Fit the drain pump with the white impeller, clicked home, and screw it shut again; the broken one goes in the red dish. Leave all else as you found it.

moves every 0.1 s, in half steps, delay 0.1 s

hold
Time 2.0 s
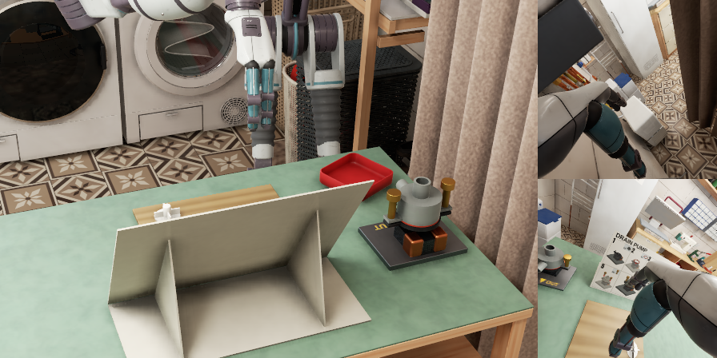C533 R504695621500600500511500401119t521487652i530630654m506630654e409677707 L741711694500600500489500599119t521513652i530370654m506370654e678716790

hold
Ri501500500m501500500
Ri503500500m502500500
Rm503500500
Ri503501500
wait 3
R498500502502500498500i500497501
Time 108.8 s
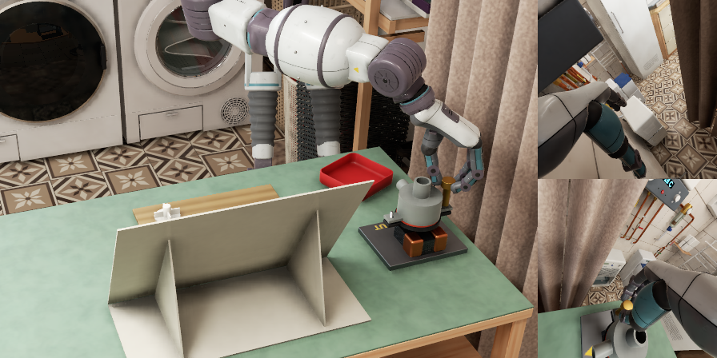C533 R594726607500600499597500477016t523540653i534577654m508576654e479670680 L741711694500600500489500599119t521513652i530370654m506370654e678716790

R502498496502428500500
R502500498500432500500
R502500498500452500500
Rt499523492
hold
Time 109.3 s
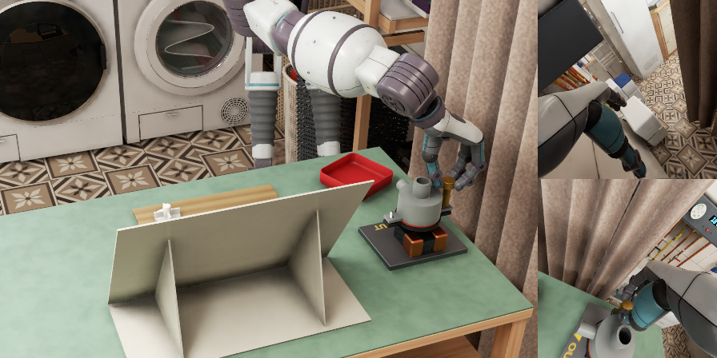C533 R595726607501600500596499529016t523540653i534576654m508576654e500668682 L741711694500600500489500599119t521513652i530370654m506370654e678716790

R500500500500498502500
hold
R502500498t499521493i498489496m500491496
R502498498500518500500t499509497i499495498m500496498
R502494500500542500500t501500500i500501500m500501500e425512490
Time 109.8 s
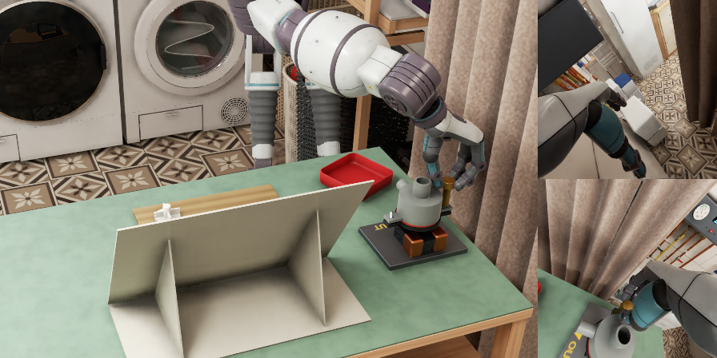C533 R595726607500600500596500529016t522539653i534576654m508576654e502667682 L741711694500600500489500599119t521513652i530370654m506370654e678716790

R500492500500562498500t501500500
R500492500500570498500t500500499i500501500m500501500
R500496502500574498500t500500499i500501500m500501500
R502498504498572498500t500499500i500501500m500502500
R502500504498570498500t500498500i500502500m500503500e450500501
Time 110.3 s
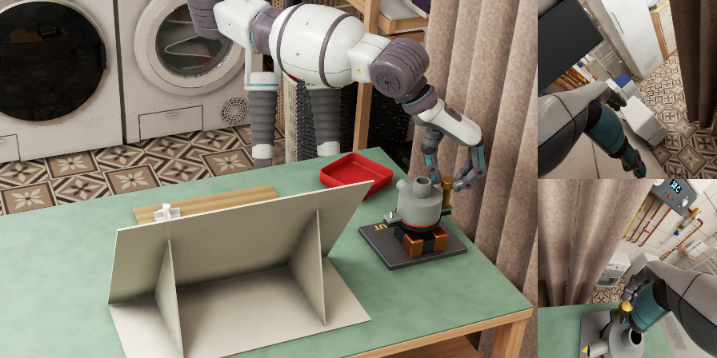C533 R595725607499600500596501473021t522537652i534579655m508578654e482669680 L741711694500600500489500599119t521513652i530370654m506370654e678716790

R502500504498570498500m500502500e471518505
R502502502500572498500
R502502502500576498500m500501500
R502500500498582500500
R504502502498582502500t499500501i499497500m501499501
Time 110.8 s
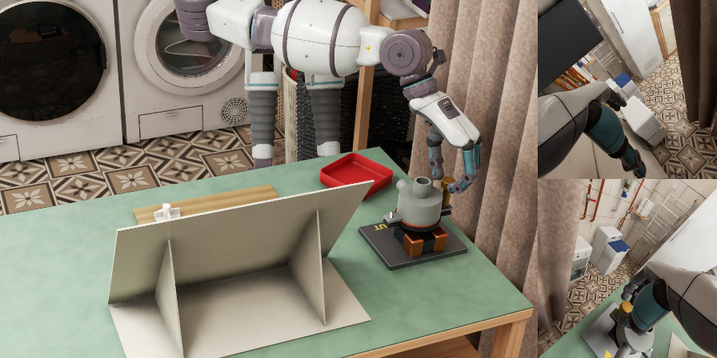C533 R595725607501600501560500420025t522535652i534581655m508580654e476671681 L741711694500600500489500599119t521513652i530370654m506370654e678716790

R504506502498574502500t499503501i499495500m501496501
R502506500498552502500
R500504500498506502500t500505500i500496500m500499500
R498502500500460502500t500502500i500499500m500497499e476492497
R496502500500430502500t501512496i499495498m499493497
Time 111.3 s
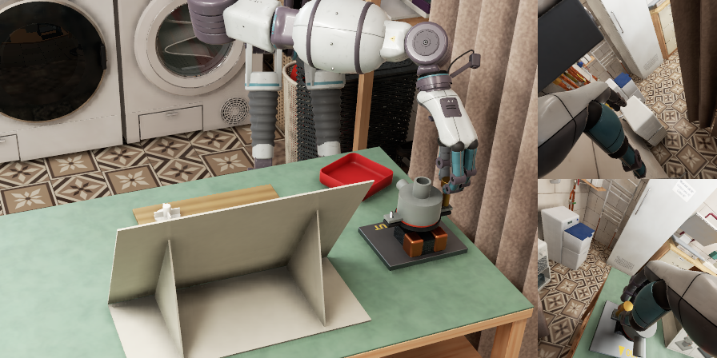C533 R595726607501600500528500404020t522537654i534576655m509579655e482672681 L741711694500600500489500599119t521513652i530370654m506370654e678716790

R496500498500418500500t502520493i498491496m499488495e462486496
R498500498500420500500t501523492i498489496e472484495
R498498498500424498500i499489496m500489495
R498498498502428498500t500523492i499488496
R498498498502428498500m499489495
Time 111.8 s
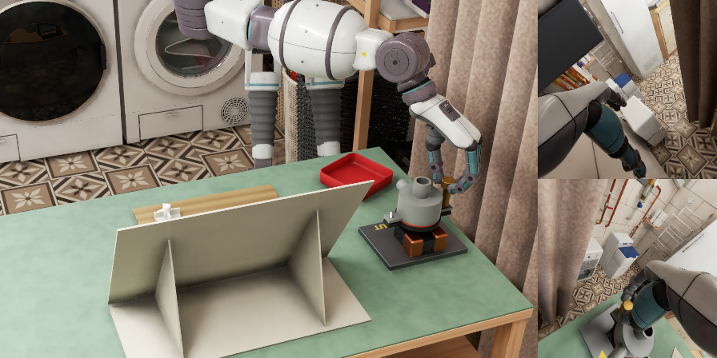C533 R595726607499600499581500442017t523539653i534576654m509576654e475669680 L741711694500600500489500599119t521513652i530370654m506370654e678716790

R500498498502430500500
R500498498502428500500
R500498496502426500500
R500498496502426500500
R500498496500432500500t500522493m500490496
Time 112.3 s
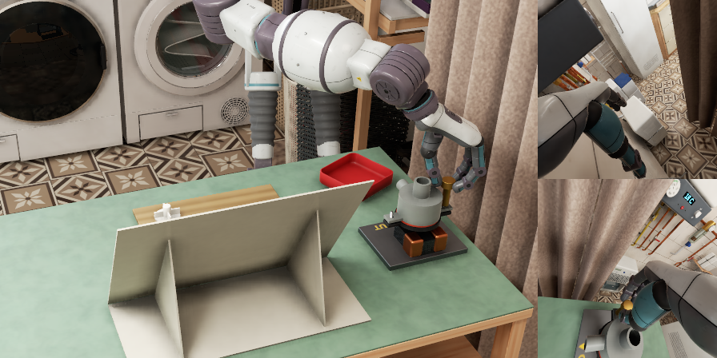C533 R594726607500600500600500501016t523540653i535576654m508576654e486672681 L741711694500600500489500599119t521513652i530370654m506370654e678716790

R500496498500466500500t500510497i499495498m500495498e556476502
R502492500500516500500t499500500i499500500m499500500
R500492500500552500500t499500500i500501500m500501500
R498494500500570500500t500500499i500501500
R498494502500574500500i500501500m500502500e418496495
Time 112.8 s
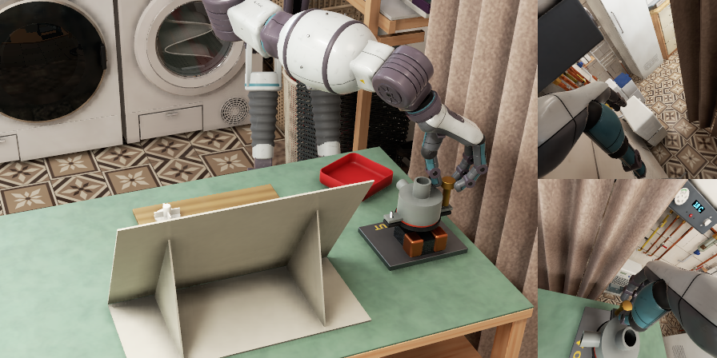C533 R595725607500600500600500500020t522537653i535578654m508577654e491670681 L741711694500600500489500599119t521513652i530370654m506370654e678716790

R502496502500574498500t501499500m500502500
R502500502500572498500t500498500i500501499m500503499e450504501
R502504504500572498500t500498500m500502500e471528507
R500504502498574500500i500501500m500501500
R502498500498576500500i500501500
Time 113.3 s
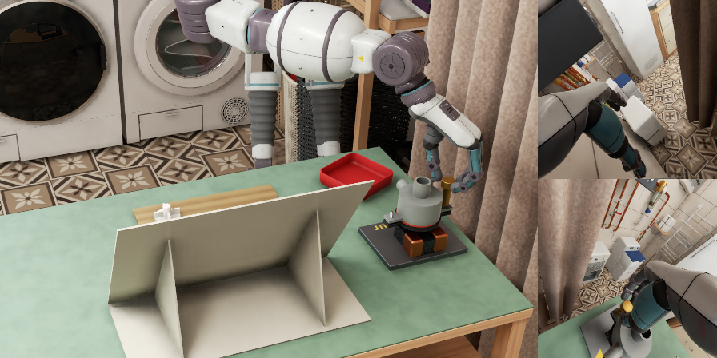C533 R595725607500600501583501445024t523536653i535579654m508580654e476672681 L741711694500600500489500599119t521513652i530370654m506370654e678716790

R502498500498580500500t499500501i499502501m501501501
R502504502498582502500i499500501m501499501
R502506500498576502500t499503501i499497501m501496501
R502508500500552502500t499505500i500495500m500495500
R500506500500504502500t499506500i500495500m500495500
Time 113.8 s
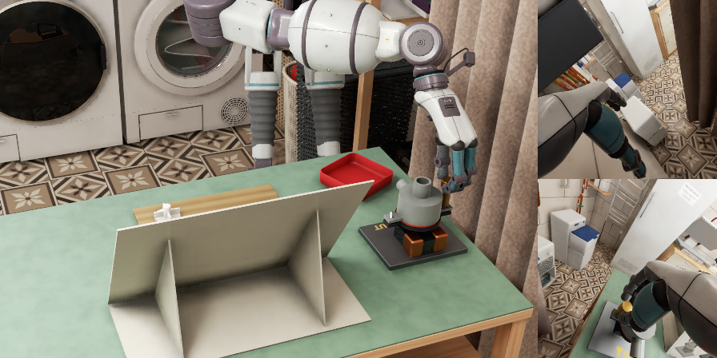C533 R595725607501600500524500403022t522536654i534579655m509578655e481674681 L741711694500600500489500599119t521513652i530370654m506370654e678716790

R498502500500458504500t500507498i499497499m500496498e476494497
R496502500500430502500t502516495i499494498m500492496
R498502500500420500500t502520493i498492497m499490495e462486496
R498500498500420498500t501518494m499491496e472482497
R498500498500424498500t500521493i498490496m499490495
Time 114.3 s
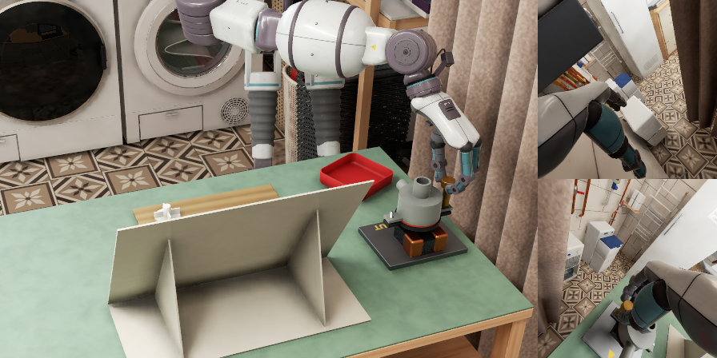C533 R595726607499600500558500418017t523539653i534576654m509577654e477673681 L740711694500600500489500599119t521513652i530370654m506370654e678716790

R498500498500426498500t500522492m500489495e506494499
R500500496502426500500t500524492i499488496m500488495
R500500496502426500500e542498499
R500500496502426498500
R500500496500426498500
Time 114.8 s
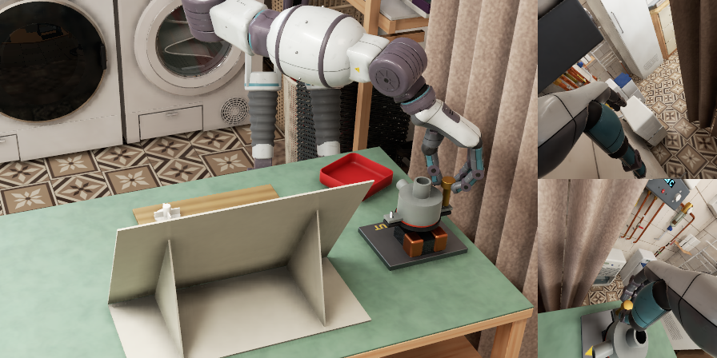C533 R595726607499600500596501471016t523540653i534576654m509577654e480671681 L741711694500600500489500599119t521513652i530370654m506370654e678716790

R500500498500428500500
R500500496500434502500t499522493i498490497m500489496
R502498498502470502500t500510497i499496498m500495498
R502494498502518500500t500499500i499500500m500499500
R500492500500556500500i500501500m500501500e420508493
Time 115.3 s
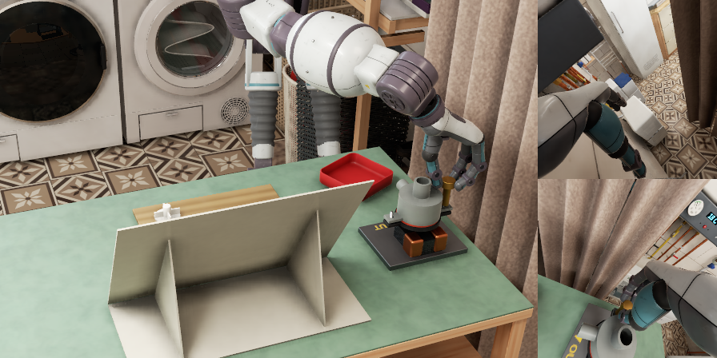C533 R595726607500600500598500521017t524539653i535576654m509577654e498669681 L741711694500600500489500599119t521513652i530370654m506370654e678716790

R498494500500570500500i500501500e406502494
R498494502500574498500t500501500i500501500m500502500
R500502504500574498500t500499500i500501500m500502500
R502500502498572498500t500497500i500502500m499503500e451508503
R502500502498572498500e475526507
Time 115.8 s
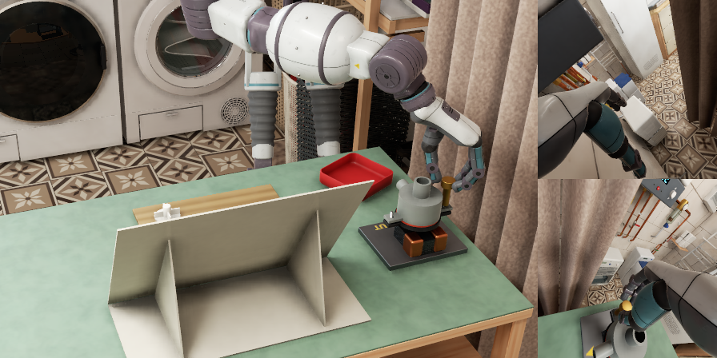C533 R595725607499600500592501460022t523537653i535579654m509579655e479670680 L741711694500600500489500599119t521513652i530370654m506370654e678716790

R502502502500574500500
R502502500500578500500m500501500
R502500500498580502500t499500500i499501500
R502504502498580502500t498503500i499498500m501497500
R504506502498574502500t498505500i499496500m501495500
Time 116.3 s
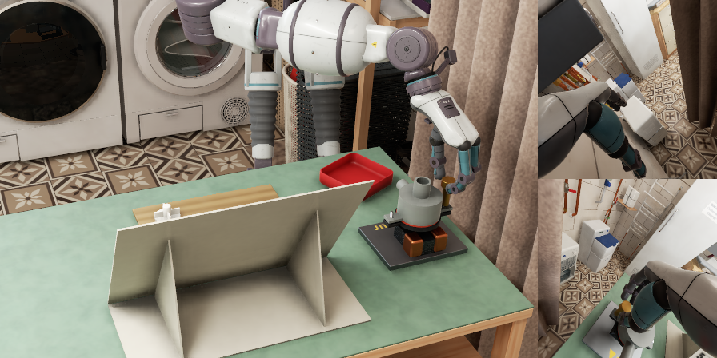C533 R595725607501600501553500415026t523534653i535580654m508581655e477673681 L740711694500600500489500599119t521513652i530370654m506370654e678716790

R502508500498550502500
R502506500500500502500t500501500i500499500m500499500e504498498
R498502500500456502500t501508498i499498499m500497498e472492497
R496500500500428502500t502518495i499494498m499492497
R496500500500418500500t502526491i498490497m499488495e462488498
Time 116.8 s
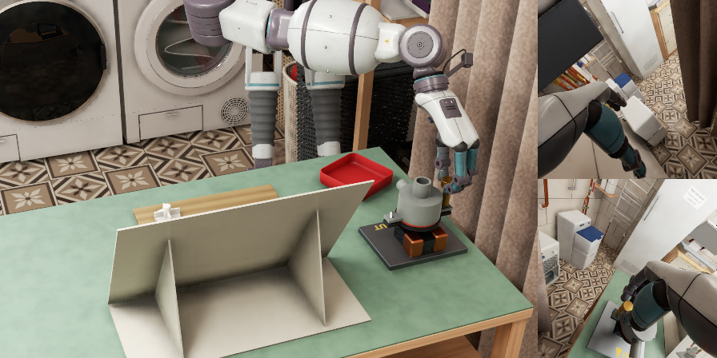C533 R595726607500600500540500408019t522538653i533577654m509578654e481674681 L741711694500600500489500599119t521513652i530370654m506370654e678716790

R498500498500420500500t501524492e474482495
R498500496500424498500t501524492i498489497m500487495
R498500496502426498500e508494499
R498500496502428498500
R498500496502428500500t500524492i499489496m499488495
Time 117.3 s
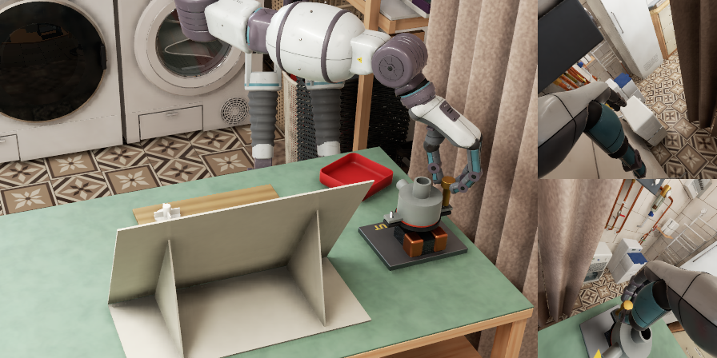C533 R595726607500600500589500454017t523539653i533576654m509577654e476671680 L741711694500600500489500599119t521513652i530370654m506370654e678716790

R498500498502426500500
R498500496502424500500t499522492m499489495e578492501
R500500496500428500500
R498500496500434500500i498491497
R500500498502454500500
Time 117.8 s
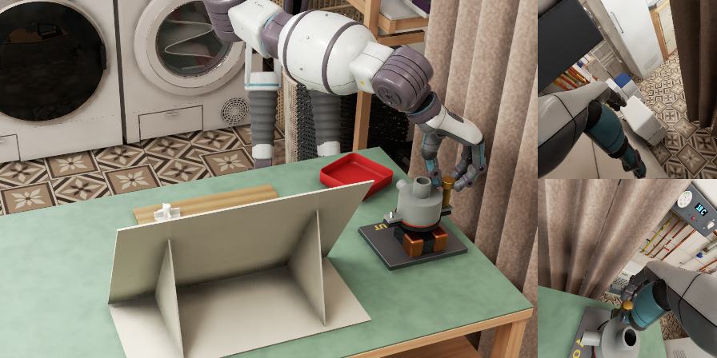C533 R594726607500600499599500515016t523540653i534576654m508576654e491670681 L741711694500600500489500599119t521513652i530370654m506370654e678716790

R500500498t498523492i498489496
hold
hold
R500496498500524502500t499520493i498491497m500490496
R500492498500550500500t499508498i499496499m500496499e414514493
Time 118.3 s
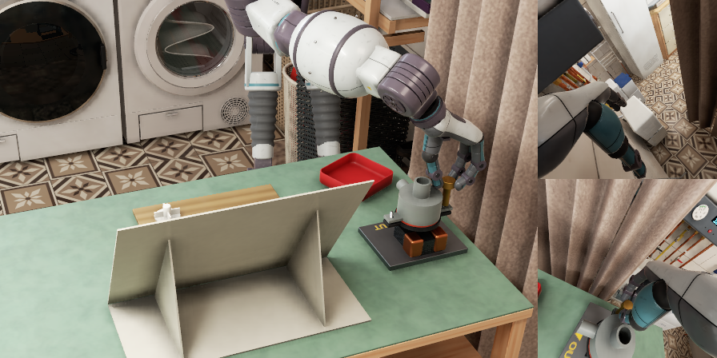C533 R594726607500600500596500528016t523540653i534576654m508577654e502668681 L741711694500600500489500599119t521513652i530370654m506370654e678716790

R498492500498566500500t501500500i500501500m499500500
R498492500498572498500m500501500
R500494500500574498500t500499500i500500499
R502500502500574498500i499500500m500501500
R502500502498572498500t500498500i499501500m500502500e459514504
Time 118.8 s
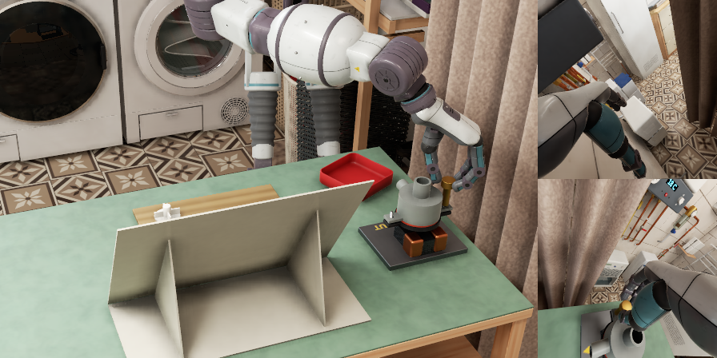C533 R594724607499600501595501469020t523538653i535579654m509578655e481670680 L740711694500600500489500599119t521513652i530370654m506370654e678716790

R500502502498572498500t500498500m500503500e475526507
R500502502500574498500t501498499i500501499
R502500500498580500500
R502502502498584502500t499499500i499502500m501500500
R504506502498580502500t498503501i499503501m501496500
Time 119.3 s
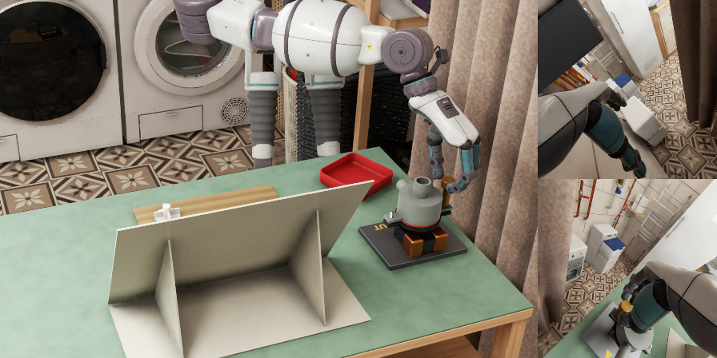C533 R594724607500600501561500421025t523535652i534580654m508581655e476672681 L740711694500600500489500599119t521513652i530370654m506370654e678716790

R502506500498570502500t498503501i500503501m500495500
R500506500498534502500t499504501m500495500
R500504500500486502500t500502499i500499500m500499499e492494497
R498502500500444502500t501512497i499494499m500496498
R498502500500424500500t502521493i499490498m499491496
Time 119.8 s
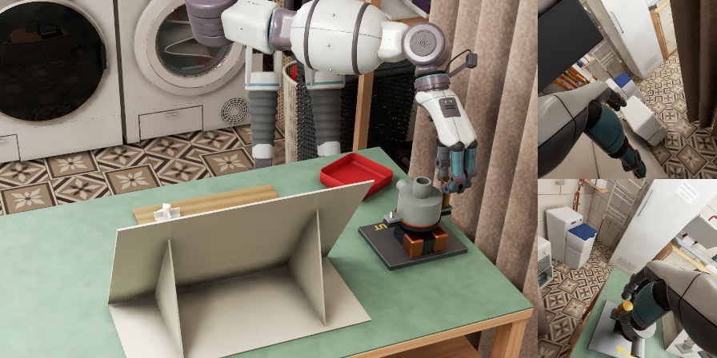C533 R595726607500600500532500405022t522537654i534582654m509577654e481674681 L741711694500600500489500599119t521513652i530370654m506370654e678716790

R500500500500418500500t502524492i499489497m499489496e468484499
R500500498500422498500m499489495
R502500498502426498500t501523492i498490497m500488495e498486498
R500500498502428498500e513492495
R502498498502430500500
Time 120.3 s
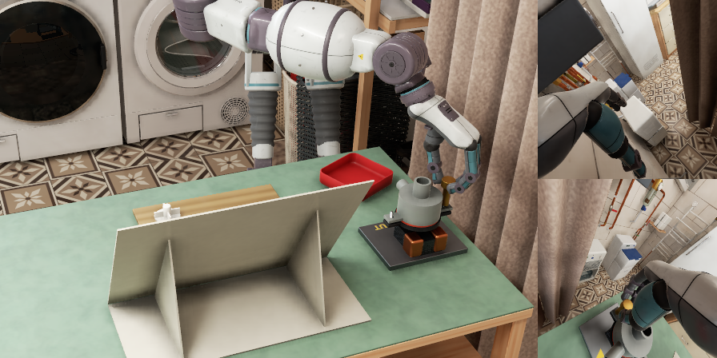C533 R594726607499600499584500446017t523540653i533579654m509576654e475671681 L740711694500600500489500599119t521513652i530370654m506370654e678716790

R502498498502430498500
R502498500502426498500
R502498500502426500500
R502498500500430500500
R502498500500442500500t500517495i499492498m499491497
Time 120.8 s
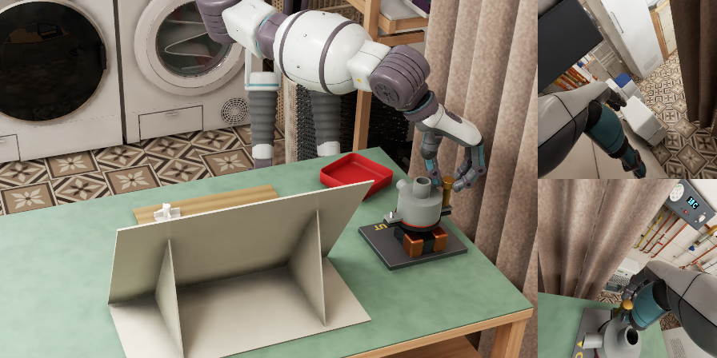C533 R594726606500600500600500507017t523540653i533579654m509576654e488671681 L741711694500600500489500599119t521513652i530370654m506370654e678716790

R502496502502484500500t500506498i500497499m500497499e528484499
R502494502502532502500t500499500i500501500m500501500
R500494502500562502500
R500494504500572500500i500502500m500501500
R502496504500574498500t501500500m500501500
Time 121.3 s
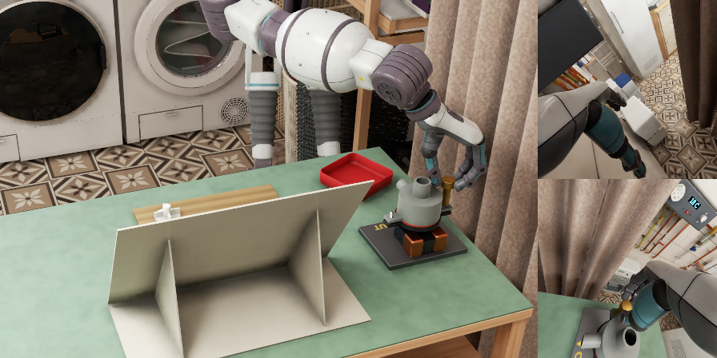C533 R594725606499600500600501495021t522538653i533580654m509577654e489670680 L741711694500600500489500599119t521513652i530370654m506370654e678716790

R502500504500572498500t501499500i500502500m500502500
R502502502500570498500e459512504
R502502502498572498500i499500500e477524508
R500502500498574500500i500498500
R500498500498578500500i500497500
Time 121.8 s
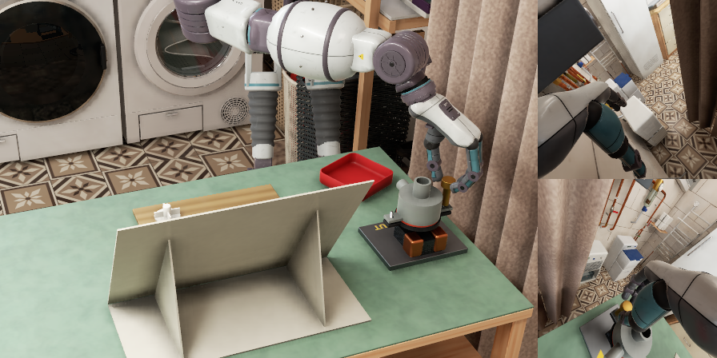C533 R595725607500600500577500437024t523536653i533582654m509580654e476672681 L741711694500600500489500599119t521513652i530370654m506370654e678716790

R502502502500582500500
R504506502498580502500t498499500i500500501m500497500
R502508500498574502500i500502500m500496500
Ri500501500m500499500
R500504500500490502500t500509498i500496499m500497499e494496497
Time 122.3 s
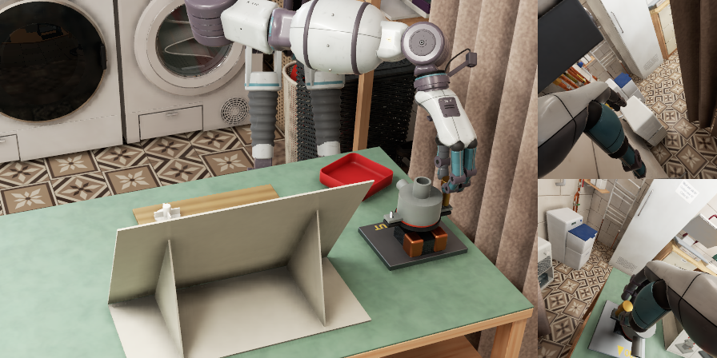C533 R595725607501600500522500402023t521536653i533581654m509578655e482674681 L741711694500600500489500599119t521513652i530370654m506370654e678716790

R498500500500448502500t502519495i499491498m500493497
R496500500500426502500t502523493i499489497m500490496
R496498498500418500500t502523492i499491497m499489495e466484496
R498500496500420498500t501523492i499489497m499488495
R498500496500426498500e492488497
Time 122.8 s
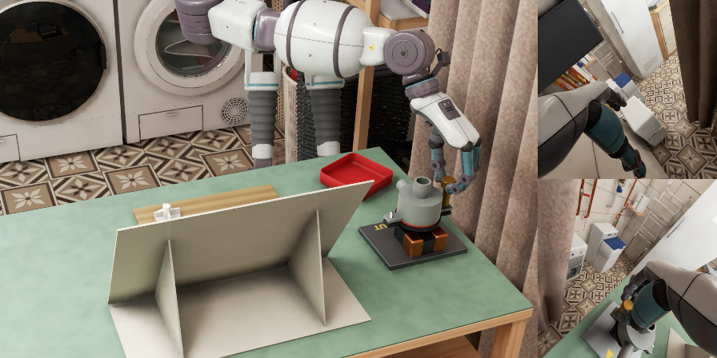C533 R595726607499600500567500426017t523540652i534577654m509577654e476672681 L740711694500600500489500599119t521513652i530370654m506370654e678716790

R498500498500428498500t499522492i498490497e511488495
R500500496502430498500
R500500496502430498500
R500498498502428500500
R500498498500426500500
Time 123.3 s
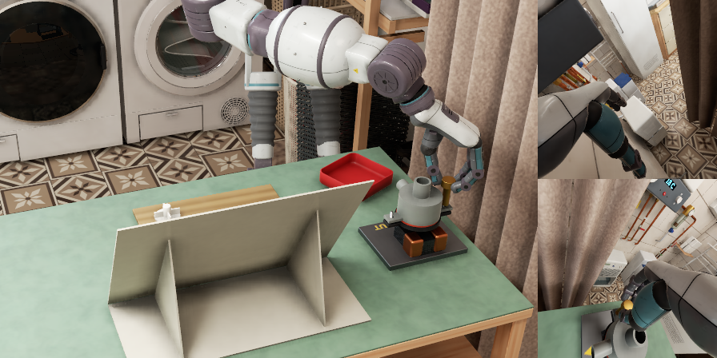C533 R594726607500600500598500479016t524540652i534577654m508577654e480671680 L741711694500600500489500599119t521513652i530370654m506370654e678716790

R502498498500428500500
R500498498502438500500t499518494i499492497m500491496
R502494498502480502500t499507498i500497499m500497499
R502492498502528502500t500499500i499500500m499500500e462498496
R500492500500560500500i500501500m500501500e412506492
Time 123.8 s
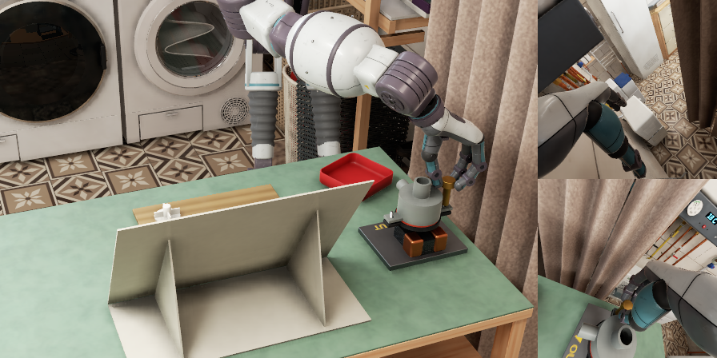C533 R595726607500600500598500520018t524539653i534577654m508577654e498669681 L741711694500600500489500599119t521513652i530370654m506370654e678716790

R498492502500572500500t500501499i500501500e406502494
R500496504500574498500t500500499i500501500m500502500e418498497
R502502504500572498500t500499500m500502500
R502502502498570498500i499501500m500502500e457512503
R502502502498572500500m500501500e475530507
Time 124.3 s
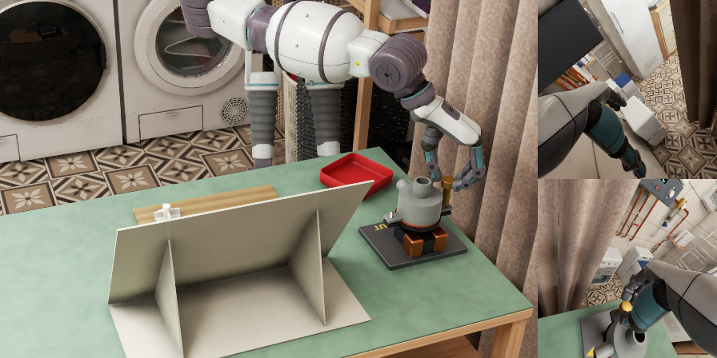C533 R595724607500600500591501459022t523537652i534580654m508579654e478669680 L741711694500600500489500599119t521513652i530370654m506370654e678716790

R500502502500574500500i500500499
R500500500498578500500i500499500m500501500
R502500500498582500500t499499500i501500500
R504506502498580500500t498501501i500503501m501498500
R502506500498574502500t498503501m501496501
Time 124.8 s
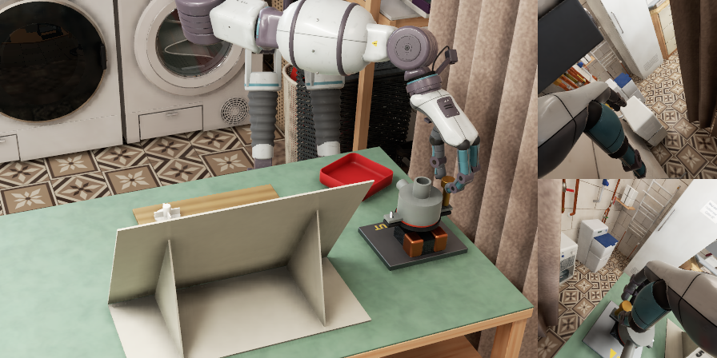C533 R595725607501600501545500411024t523536653i534580654m508581654e477673681 L741711694500600500489500599119t521513652i530370654m506370654e678716790

R500506498498544504500m501496500
R500506498500494502500t500503499i500499500m500499499e500494500
R498504500500452502500t502512496i499493498m500496497e470492499
R496502500500428502500t502521493i499489497m499492496
R496502500500420500500t502525491i499489497m499490496e464488496
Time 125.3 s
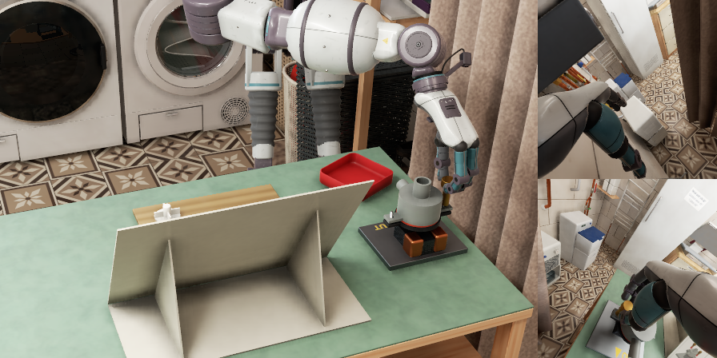C533 R595726607500600500542500409019t523539653i533579654m509578654e480673681 L741711694500600500489500599119t521513652i530370654m506370654e678716790

R496498496500420498500t500523492m499489496
R498498496502424498500
R498500496502426498500e510492497
R500500496502428498500
R500498496500428500500
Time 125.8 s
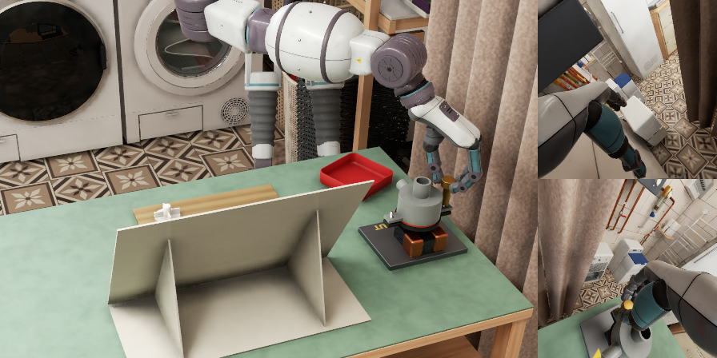C533 R594726607500600499590500455017t524541652i534577653m508577654e476671680 L741711694500600500489500599119t521513652i530370654m506370654e678716790

R500500496502426500500
R500500496502424500500
R500500498502428500500
R502500498500436500500
R502500498500458500500t498522492
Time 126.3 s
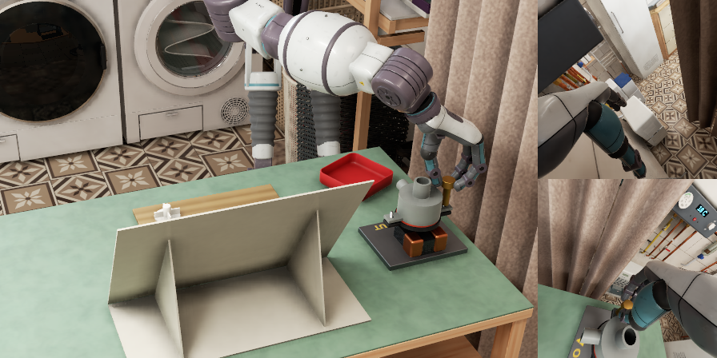C533 R594726607500600499599500517016t524541652i534577653m508577654e492671681 L741711694500600500489500599119t521513652i530370654m506370654e678716790

hold
R502500500502496502500
hold
hold
R502496500500524500500t498517494i499493498m500492497e456502493
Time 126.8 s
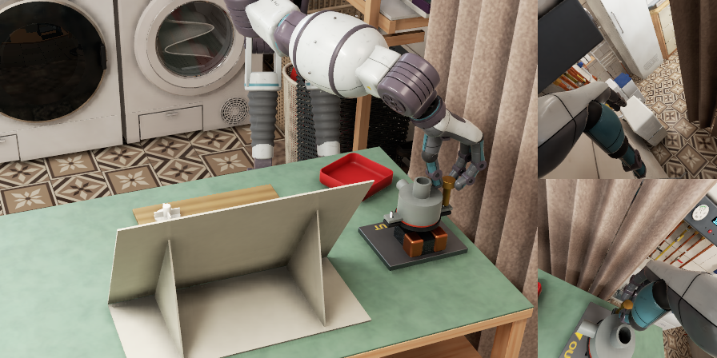C533 R594726607500600500596500529016t524541652i534577653m508577654e501668682 L741711694500600500489500599119t521513652i530370654m506370654e678716790

R502494500500550500500t499507498i500498499m500497499
R500492500500566500500t500501500i500501500m500501500
R502492500500572498500t500499500
R502494500498574498500i500501500m500501500
R502500502498572498500i500501500
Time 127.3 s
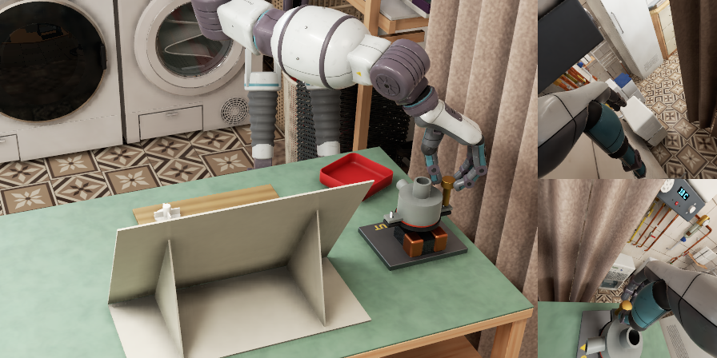C533 R594724607499600500598501482020t523538653i534579654m508578654e485670680 L740711694500600500489500599119t521513652i530370654m506370654e678716790

R502502504500570498500t500500499e458510501
R502502502500570498500m500501500e477524506
R502504502500572500500
R504498500498578500500t501501500i500499500
R504500500498582502500i500498500
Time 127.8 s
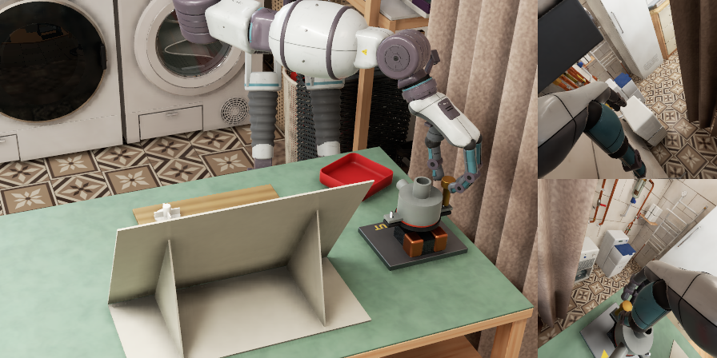C533 R595724607500600501568501427022t523537652i534580654m508580654e476672681 L741711694500600500489500599119t521513652i530370654m506370654e678716790

R502504502498580502500t498497501i500499501m501498501
R502508500498572502500i500498501m501496501
Ri500497500
R500508500500490502500t500504499i499499499m500498499e496496500
R498504500500448502500t501514497i499495498m499495497e468492498
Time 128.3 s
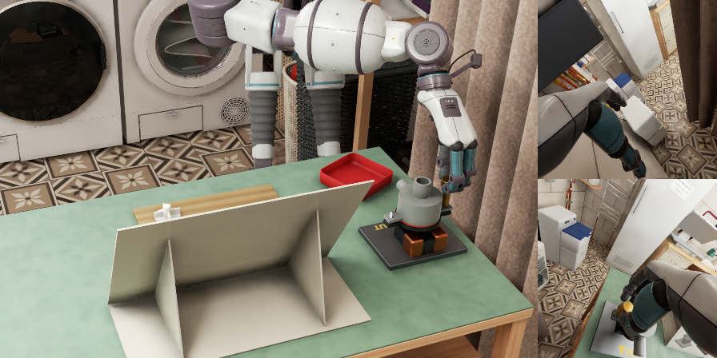C533 R595725607501600500522500402022t521534653i534577654m509577655e483674681 L741711694500600500489500599119t521513652i530370654m506370654e678716790

R496502502500424502500t502523493i498492497m499491495
R496500500500418500500t501524492i498490497m499490495e464488496
R496500498500420500500i498490497m500488495
R498500496502426498500e494490497
R498500496502428498500t500521493i499489497e510490497
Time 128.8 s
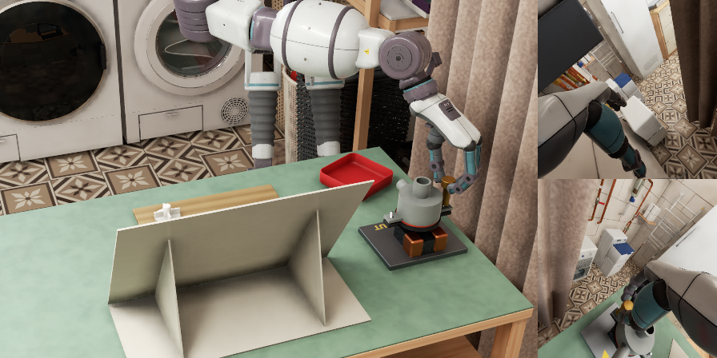C533 R595726607499600499576500435017t523539652i533576654m509577654e476671680 L741711694500600500489500599119t521513652i530370654m506370654e678716790

R498498496502430498500
R498498496500428500500
R500500498502426500500
R500500498502426500500
R500500498502428500500
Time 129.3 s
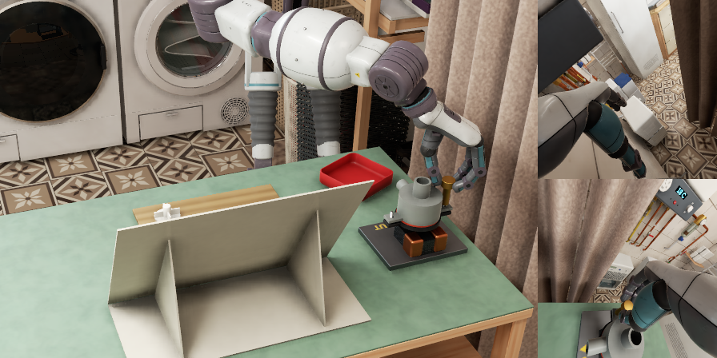C533 R595725607500600500600500493017t523539652i534575654m509577654e483671680 L741711694500600500489500599119t521513652i530370654m506370654e678716790

R502500500500438500500t500518494i498492497m499491496
R502498500500480500500t500507498i499497499m500496499e534484502
R500494500502528502500t500499500i500501500m501500500
R496494502502560502500m500501500
R496496504500572500500i500501500
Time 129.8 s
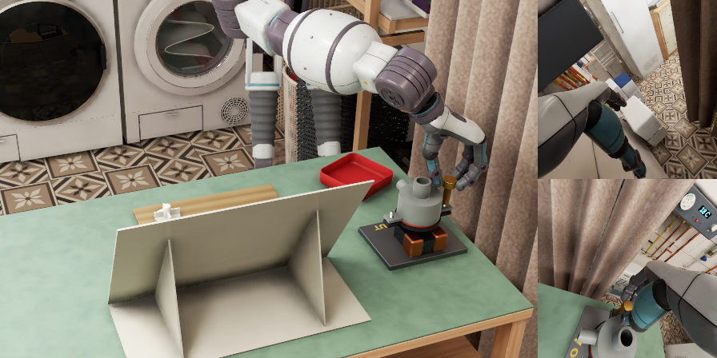C533 R595725606499600500600501509020t523537653i534576654m510578655e495669681 L741711694500600500489500599119t521513652i530370654m506370654e678716790

R498498504498574498500t500500499i500501500m500501500e414498495
R502498502498570498500t500499500i500502500m500502499
R504500504498568498500t500498500e458510501
R504502504500570498500e475530507
R500502502500574498500t500499500i500501500m500501500
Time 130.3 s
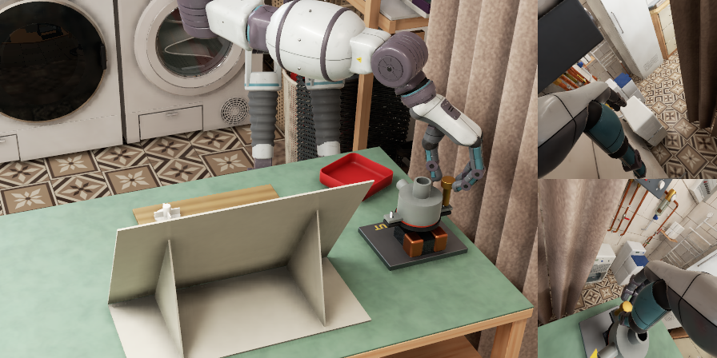C533 R595724607500600500586500448024t523536652i534579654m509580654e477669680 L741711694500600500489500599119t521513652i530370654m506370654e678716790

R500498500498578500500
R500500500498582502500t500501500
R504504502498580502500t499501501i500499501m500498501
R504506500498574502500t499503501i500497501m500496501
R502506500498544502500i500496500
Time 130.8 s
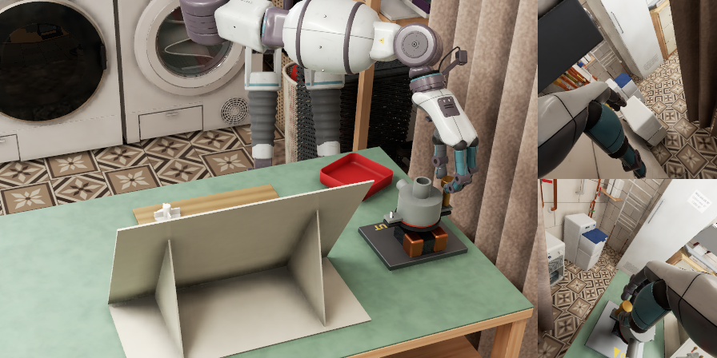C533 R595725607501600501539500408024t522536653i534579654m509581654e479673681 L740711694500600500489500599119t521513652i530370654m506370654e678716790

R500506500500494502500t499505500i500496500m500495500e500496498
R496502500500452504500t500508498i499496499m500496498e470490497
R496500500500426502500t501517494i498492497m499492496
R498500500500418500500t502522492i498490496m499490495e466488498
R498498498502420498500t500520493i498489496
